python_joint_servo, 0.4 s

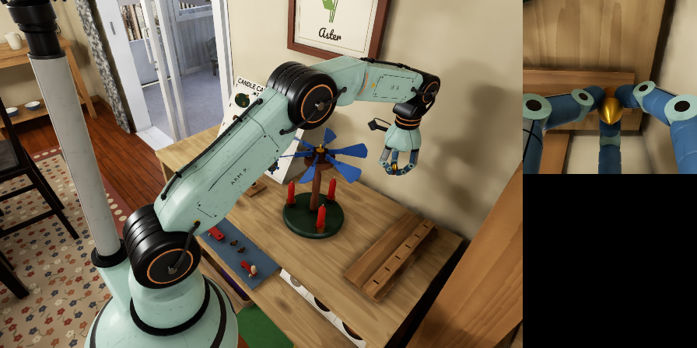R joints 12 43 58 1 71 15, 629 -137 191, 4 -1 -100, 89 -46 4, 9, tips 0 -13 145, 12 6 145, -10 6 145. Torso joints 298. Base. Camera -120 -402 735, 52 59 -62, 74 -68 -2
arm.servo_j([0.214, 0.747, 1.004, 0.022, 1.238, 0.256])
arm.gripper.move(0.009)
arm.move_thumb(0.000, -0.013, 0.145)
arm.move_index(0.012, 0.006, 0.145)
arm.move_middle(-0.010, 0.006, 0.145)
torso.move(0.298)
base.move(0.000, 0.000, 0.000)

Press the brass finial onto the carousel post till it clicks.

arm.servo_j([0.216, 0.500, 1.211, 0.023, 1.279, 0.204])
arm.gripper.move(0.020)
arm.move_thumb(0.000, 0.010, 0.130)
arm.move_index(-0.018, -0.011, 0.120)
arm.move_middle(0.021, -0.012, 0.120)
